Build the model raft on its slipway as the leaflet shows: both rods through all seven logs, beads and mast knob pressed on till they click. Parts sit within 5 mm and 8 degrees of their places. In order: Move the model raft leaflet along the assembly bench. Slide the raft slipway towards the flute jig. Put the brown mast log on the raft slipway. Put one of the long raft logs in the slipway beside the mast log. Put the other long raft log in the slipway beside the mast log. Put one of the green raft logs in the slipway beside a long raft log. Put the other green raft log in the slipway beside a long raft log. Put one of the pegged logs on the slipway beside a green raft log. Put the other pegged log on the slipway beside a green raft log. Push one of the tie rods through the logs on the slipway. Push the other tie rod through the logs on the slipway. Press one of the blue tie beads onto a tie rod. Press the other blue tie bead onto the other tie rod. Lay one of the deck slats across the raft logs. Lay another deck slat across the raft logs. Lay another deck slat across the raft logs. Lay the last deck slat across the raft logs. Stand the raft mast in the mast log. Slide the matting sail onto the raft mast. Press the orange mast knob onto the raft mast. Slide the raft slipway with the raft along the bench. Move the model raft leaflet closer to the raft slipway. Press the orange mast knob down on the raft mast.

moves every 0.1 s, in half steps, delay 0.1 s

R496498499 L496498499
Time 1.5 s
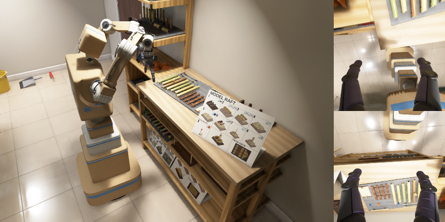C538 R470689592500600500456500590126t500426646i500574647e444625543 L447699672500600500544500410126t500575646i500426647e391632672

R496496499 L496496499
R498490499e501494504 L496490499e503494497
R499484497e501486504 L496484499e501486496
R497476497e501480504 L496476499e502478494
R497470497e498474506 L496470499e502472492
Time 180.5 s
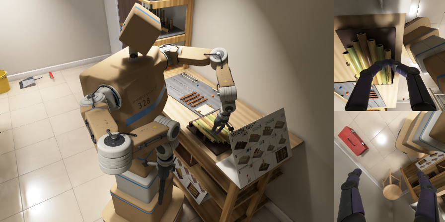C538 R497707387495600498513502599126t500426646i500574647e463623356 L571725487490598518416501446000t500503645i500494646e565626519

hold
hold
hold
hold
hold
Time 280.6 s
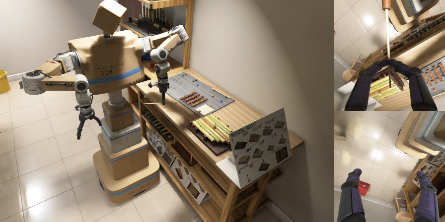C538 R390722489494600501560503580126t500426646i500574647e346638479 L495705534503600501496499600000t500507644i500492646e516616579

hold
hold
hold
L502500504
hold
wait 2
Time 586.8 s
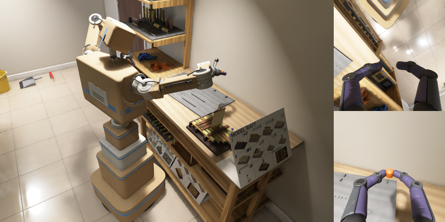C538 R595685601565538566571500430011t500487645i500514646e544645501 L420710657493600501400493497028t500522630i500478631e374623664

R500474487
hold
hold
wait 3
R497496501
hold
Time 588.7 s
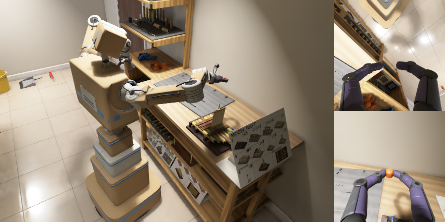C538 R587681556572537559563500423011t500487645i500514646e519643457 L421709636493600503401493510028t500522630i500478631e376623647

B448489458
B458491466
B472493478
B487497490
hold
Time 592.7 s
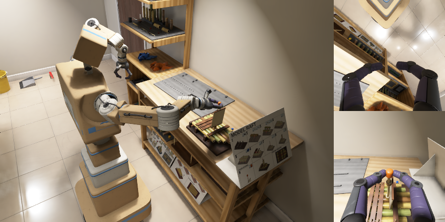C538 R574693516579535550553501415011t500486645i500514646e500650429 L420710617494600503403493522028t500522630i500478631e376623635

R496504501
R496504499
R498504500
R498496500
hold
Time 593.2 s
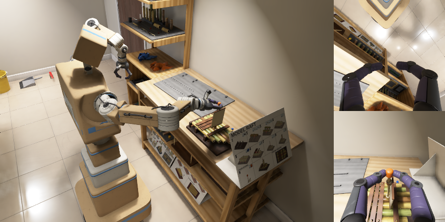C538 R574694516579535550553501415011t500486645i500514646e500651429 L420710617494600503403493522028t500522630i500478631e376623635

hold
hold
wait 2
R497498497t500507498i500487495
Rt500500499i500499500
Rt500498500i500502500
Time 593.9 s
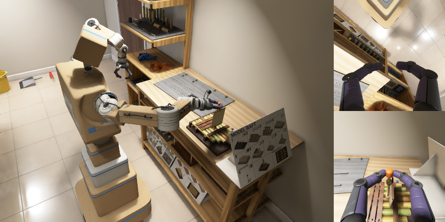C538 R574694516579535550553501415012t500486646i500514646e500651429 L420710617494600503403493522028t500522630i500478631e376623635

Rt500496500i500504500
Rt500493500i500507499
Rt500493500i500507500
Rt500496500i500505500
Ri500502500
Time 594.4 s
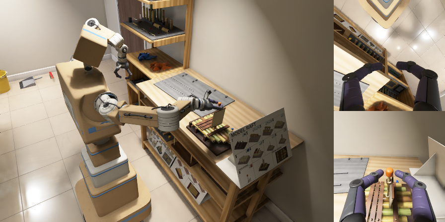C538 R574694516579536550553501415027t500478646i500521646e500651429 L420710617494600503403493522028t500522630i500478631e376623635

hold
hold
R491496496
R480496489
R469494481
R460492477
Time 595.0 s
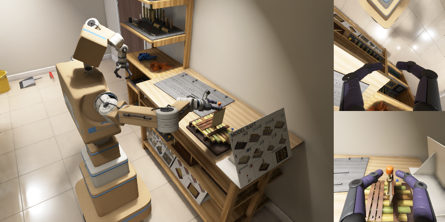C538 R571694514579535550553501415028t500477646i500522646e498651425 L420710617494600503403493522028t500522630i500478631e376623635

R457490474
R451486471
R453488471
R462490477
R476492487
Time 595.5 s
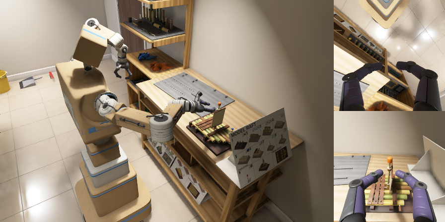C538 R559692507579535550553501415028t500477646i500522646e493654416 L420710617494600503403493522028t500522630i500478631e376623635

hold
R496496499
hold
hold
R496498501
R494506509498500500500e510502512
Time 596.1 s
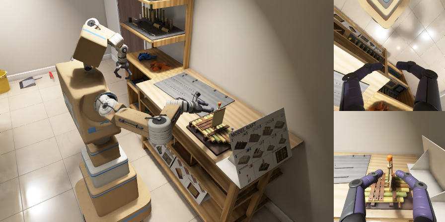C538 R558692506579535550553501415028t500477646i500522646e492654415 L420710617494600503403493522028t500522630i500478631e376623635

R487520522495502497500e521506527
R476538534493504496500e529508543
R461556549493502496500e540510560
R443570557493502496500e541524573
R424582559495504497500e543542585
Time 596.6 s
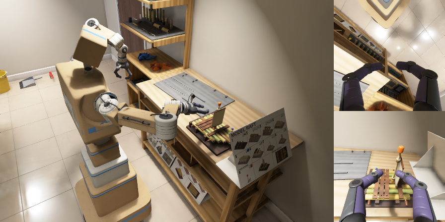C538 R551704516581536546551494414028t500477646i500522646e500658427 L420710617494600503403493522028t500522630i500478631e376623635

R406590557496504501500e539560592
R391590550499504506500e529574594
R381586540502506509500e515586591
R380576525502508511500e503588580
R393560511501510513500
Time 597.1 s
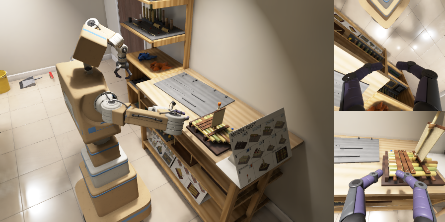C538 R523728528581542541547497412028t500477646i500522646e506678450 L420710617494600503403493522028t500522630i500478631e376623635

R409546503501508513500
R435532498500506508500
R462516498501504504500
hold
R497500497
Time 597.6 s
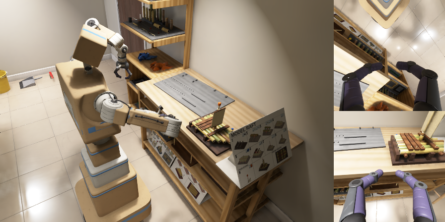C538 R508736529580547538543501410028t500477646i500522646e504688459 L420710618494600503403493522028t500522630i500478631e376623635

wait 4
R500498498
hold
hold
hold
B500496501
B501486505
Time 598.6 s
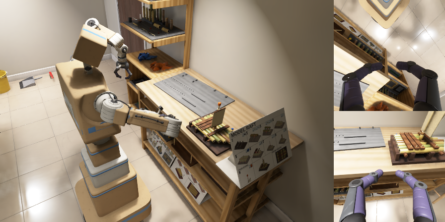C538 R508736528580547538543501410028t500477646i500522646e505688458 L420710617494600503403493522028t500522630i500478631e376623634

B502472510
B503459514
R504500493 B504449518
B504442520
B505439521
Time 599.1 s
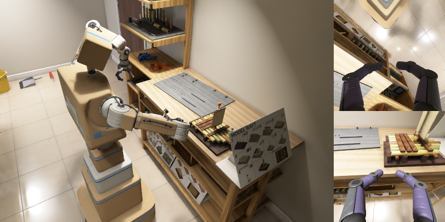C538 R518736520578547541546501411028t500477646i500522646e517688450 L426710605493600503402493518028t500522630i500478631e382623621

B505441521
B504443520
B503450517
B503461513
B502474509
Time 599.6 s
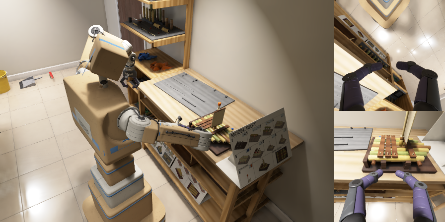C538 R537736504575547547553501415028t500477646i500522646e542688434 L439710581493600503401493510028t500522630i500478631e394623593

hold
hold
hold
hold
hold
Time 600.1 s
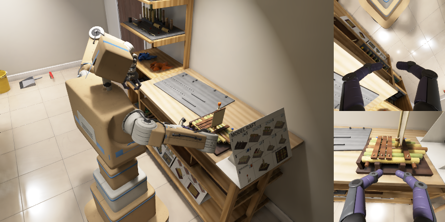C538 R539736503574547548554500416028t500477646i500522646e545688432 L440710579493600502401493509028t500522630i500478631e395623591

hold
hold
hold
Rt500487500i500513500
Rt500475500i500525500
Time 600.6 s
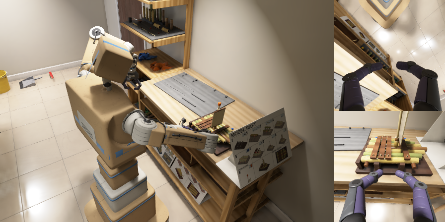C538 R539736502574547548554501416029t500477646i500522646e544688432 L440710579493600502401493509028t500522630i500478631e395623591

Rt500466500i500535500
Rt500465500i500536500
Rt500478500
Rt500489499
hold
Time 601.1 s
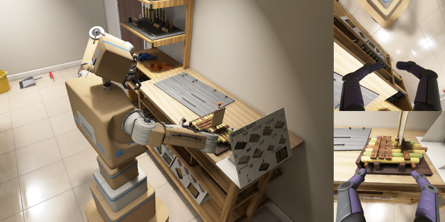C538 R539736502574547548554501416113t500435647i500564647e544688433 L440710579493600502401493509028t500522630i500478631e395623591

hold
hold
hold
R504508501
R511526506
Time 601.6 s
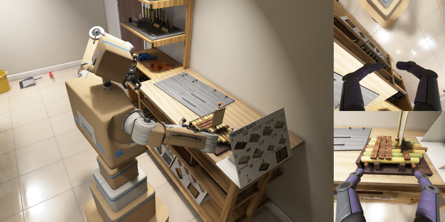C538 R539736502574547548554501416119t500432646i500568647e544688433 L440710579493600502401493509028t500522630i500478631e395623591

R517542511
R521552512
R521548512498500499500
R523530513
R523514513
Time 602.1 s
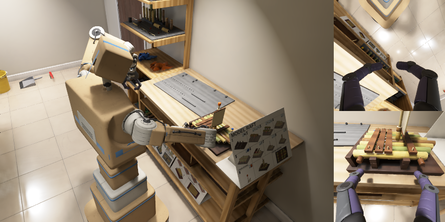C538 R544747505575546548554500416119t500432646i500568647e544686439 L440710579493600502401493509028t500522630i500478631e395623591

R523506513499500502500
R522502514
R522500514
R517498511
hold
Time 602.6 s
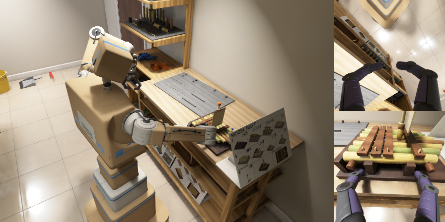C538 R551750509575547547554500416119t500432646i500568647e544685441 L440710579493600502401493509028t500522630i500478631e395623591

hold
hold
Rt500506500i500495500
hold
hold
Rt500502500i500496500
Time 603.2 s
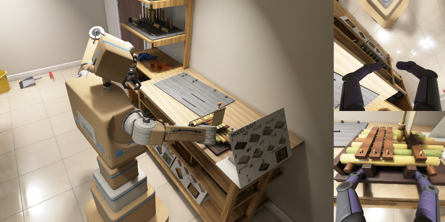C538 R552750510574547547554500416109t500438646i500563647e544684440 L440710579493600502401493509028t500522630i500478631e395623591

Ri500496500
Rt500502500i500496500
Rt500503500i500496500
Rt500502500i500501500
Rt500510502i500484502
Rt500521502i500466500
Rt500531500i500453495
hold
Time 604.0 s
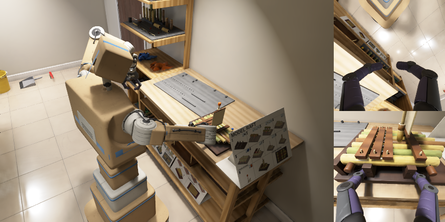C538 R552750510574547547554500416100t500441646i500557647e544684440 L440710579493600502401493509028t500522630i500478631e395623591

R504498501t500531499i500454494
R509498505
R519498511
R532498518i500453494
R541498521
R545498523
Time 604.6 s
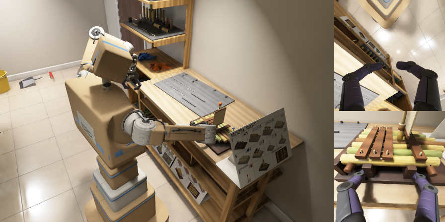C538 R555750512574547548554500416099t500441646i500557647e544683441 L440710579493600502401493509028t500522630i500478631e395623591

R552498527
R559498532500498500500e499480515
R563498533
R563498533
R561498532
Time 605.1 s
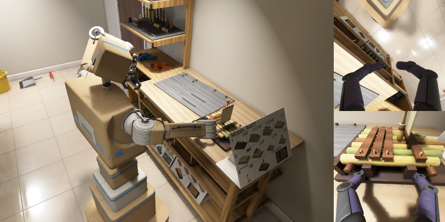C538 R570750520574547548555500416099t500441646i500557647e544678445 L440710579493600502401493509028t500522630i500478631e395623591

R563498533
R561498532500498500500
R563498533
R563498533
R563498533
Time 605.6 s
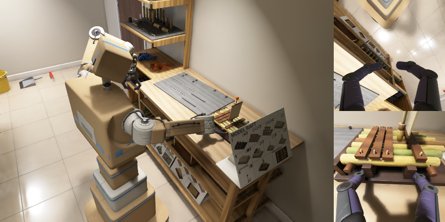C538 R585750529573547549555500417099t500441646i500557647e542677451 L440710579493600502401493509028t500522630i500478631e395623591

R563498533
R561498530501498498500
R556498528
R552498527
R543498522
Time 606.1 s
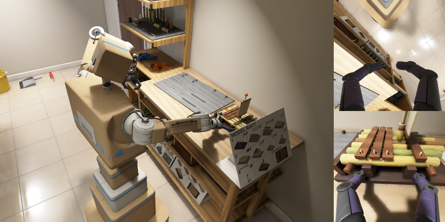C538 R600750537573547549556500417099t500441646i500557647e539681458 L440710579493600502401493509028t500522630i500478631e395623591

R536498517
R529498513500500500500
R520498509
R511498504
R504498499
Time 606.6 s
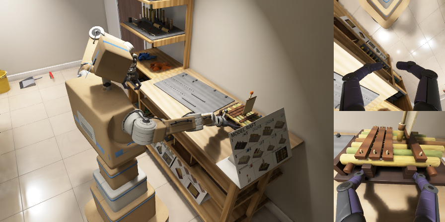C538 R609750542573547549556500417099t500441646i500557647e531687466 L440710579493600502401493509028t500522630i500478631e395623591

hold
hold
R499496497
hold
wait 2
Rt500527500i500460497
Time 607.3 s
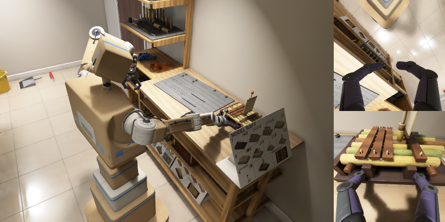C538 R609750543573547549556500417100t500441646i500557647e530688467 L440710579493600502401493509028t500522630i500478631e395623591

Rt500511501i500483501
Rt500499500i500501500
Rt500497500i500502500
Rt500495500i500504501
Rt500491500i500509501
R496496494t500493500i500508500
Rt500497500i500504499
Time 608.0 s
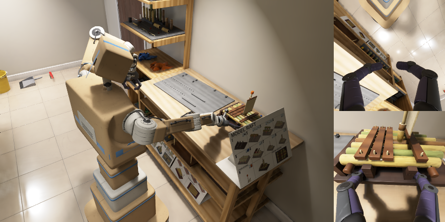C538 R609750543573547549556500417116t500433646i500566648e530688467 L440710579493600502401493509028t500522630i500478631e395623591

hold
hold
hold
R487494489
R475492480
R466490475
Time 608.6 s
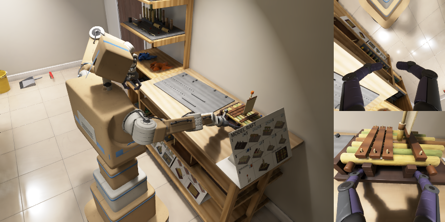C538 R607750541573547549556500417119t500432646i500567647e534685463 L440710579493600502401493509028t500522630i500478631e395623591

R466488475
R469472478
R474454482
R478440484
R478430484
